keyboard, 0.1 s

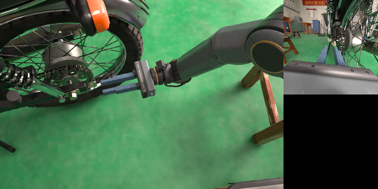R -152 698 322, -97 -2 -23, -24 8 97, 28. Camera 988, -3 92 39, 100 4 0

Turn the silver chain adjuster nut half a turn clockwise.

> a2 r2 w4 i1 q1
